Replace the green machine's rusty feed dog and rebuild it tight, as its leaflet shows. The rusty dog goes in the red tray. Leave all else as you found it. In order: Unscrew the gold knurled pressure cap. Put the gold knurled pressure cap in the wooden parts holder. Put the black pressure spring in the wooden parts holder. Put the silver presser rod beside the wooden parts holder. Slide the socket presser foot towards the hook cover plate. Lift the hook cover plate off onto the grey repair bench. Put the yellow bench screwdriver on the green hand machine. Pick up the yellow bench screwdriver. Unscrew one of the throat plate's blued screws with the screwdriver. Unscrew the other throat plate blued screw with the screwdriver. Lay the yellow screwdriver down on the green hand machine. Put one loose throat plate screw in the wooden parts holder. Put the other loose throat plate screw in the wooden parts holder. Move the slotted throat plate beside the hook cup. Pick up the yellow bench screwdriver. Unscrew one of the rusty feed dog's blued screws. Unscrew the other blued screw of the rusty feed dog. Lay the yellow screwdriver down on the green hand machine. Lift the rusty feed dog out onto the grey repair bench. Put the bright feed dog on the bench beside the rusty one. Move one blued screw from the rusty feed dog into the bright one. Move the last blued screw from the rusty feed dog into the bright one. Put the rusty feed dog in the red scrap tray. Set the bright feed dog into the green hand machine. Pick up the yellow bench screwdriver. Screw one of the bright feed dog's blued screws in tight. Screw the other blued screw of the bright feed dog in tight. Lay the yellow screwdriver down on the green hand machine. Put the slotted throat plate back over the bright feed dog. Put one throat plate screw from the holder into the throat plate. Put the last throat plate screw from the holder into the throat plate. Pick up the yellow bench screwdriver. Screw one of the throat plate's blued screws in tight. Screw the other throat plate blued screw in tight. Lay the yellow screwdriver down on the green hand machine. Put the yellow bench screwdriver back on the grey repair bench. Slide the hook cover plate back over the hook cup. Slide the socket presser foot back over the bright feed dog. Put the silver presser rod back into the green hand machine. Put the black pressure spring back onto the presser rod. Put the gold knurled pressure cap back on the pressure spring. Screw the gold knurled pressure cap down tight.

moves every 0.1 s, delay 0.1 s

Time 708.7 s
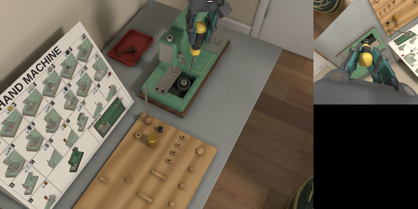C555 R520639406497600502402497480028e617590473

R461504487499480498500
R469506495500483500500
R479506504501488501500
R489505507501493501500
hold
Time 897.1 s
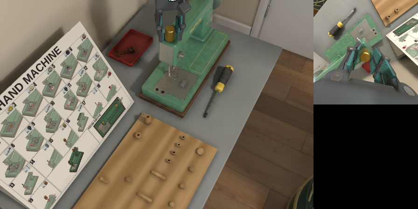C555 R507647420500600500404500472036e615596473

R500500500500451501500
R500500500500450500500
R500500499501451500500
R500500499500452500500
R500499499500460500500
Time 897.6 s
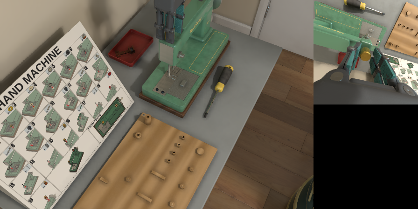C555 R507647420500600500467500405036e614600474

R500500500500471501484
R500500500500484501500
hold
hold
hold
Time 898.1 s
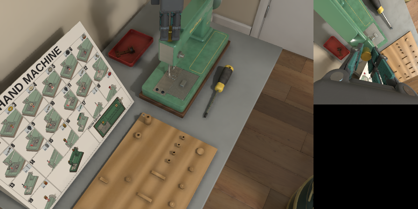C555 R507648420499600500504500400024e614601475

R500499499500500500494
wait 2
R500499499500512500500
R500499499500525500500
R500499499500536499500e500499499
R500499498500545499500
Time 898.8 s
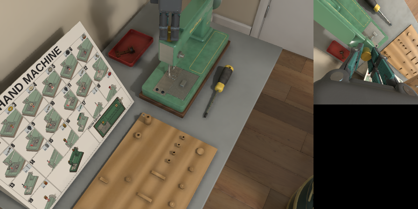C555 R507648421500600500478500402024e614600474

R500499498500549500500
R500499498500550500500
R500499498499550500500
R499499498499550500500
R499499498500550500500
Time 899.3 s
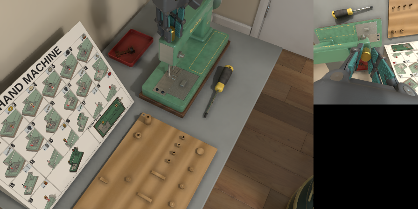C555 R507648421500600500408500460024e615596473

R499499498500550500500
R499499498500550500500
R499499498500550500500
R498499498500550500500
R498499498500550500500
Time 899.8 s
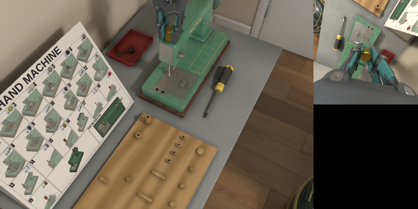C555 R507648421501600501414500551024e615591471

R498499498500550501500
R498499498500551501500e502493498
R499500498500552500500
R499500498500552500500
R499500498500552500500
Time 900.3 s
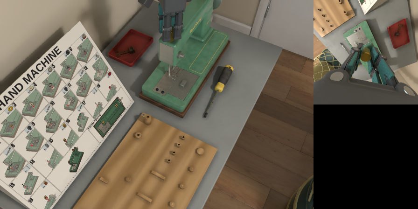C555 R507648421501600501495499600024e616586470

R499500498500552500500
R499500498500553500500
R499500498500553500500
R499500498500552500500
R499500498500553500500
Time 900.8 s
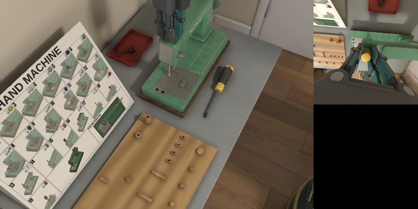C555 R507648421501600500581500558024e617579466

R499500498500553500500
R499500498500552500500
R498500498500548500500
R498500498500538499500
R498500498500525500514
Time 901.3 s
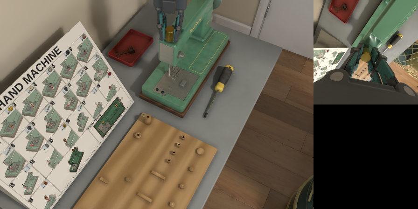C555 R507648421500600500595500468024e618573462

R498500498500511500512
R499500499500503500500
hold
R501499501500495500500
R501499500500484500500
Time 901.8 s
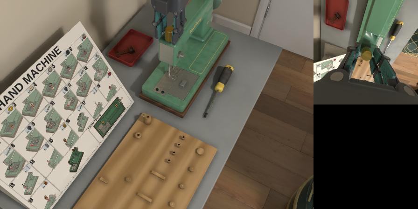C555 R507648420500600500589500454036e618572461

R500500499500471500500
R500501500500458500500
R500500500500451501500
R500500500500449501500
R500500500500448500500
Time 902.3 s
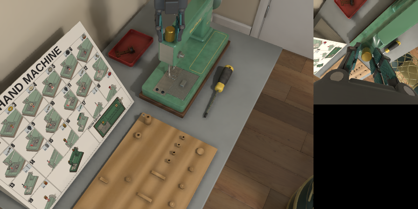C555 R507648420500600500597500523036e617578465

R500500500500447500500
R500500500500448500500
R500499499500448501500
R500500499500448501500
R500500500500448500500
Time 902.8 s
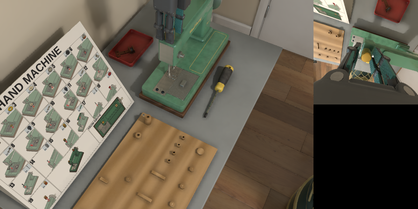C555 R507648420500600500541500591036e617583468

R500500500500448500500
R501500500500449500500
R500500500500449500500
R500500499500449500500
R500500499500450501500
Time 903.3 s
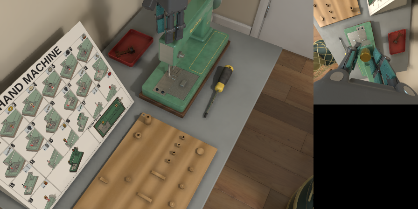C555 R507648420500600500438500578036e615590471

R500499499500451501500
R501500500500451500500
R500501500500451500500
R500500500500451500500
R500499500500451500500
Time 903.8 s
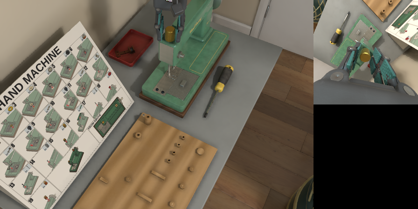C555 R507648420500600500400500494036e615595473

R500499499500450501500
R500500500500451501500
R500500500500451500500
R500500499500450500500
R500500499500451501500
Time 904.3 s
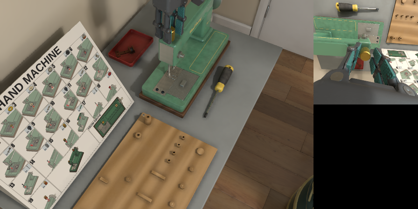C555 R507648420500600500447500415036e614599474

R500500500500458501500
R501500500501468500484
R500500499501481500500e499505500
R500499499
hold
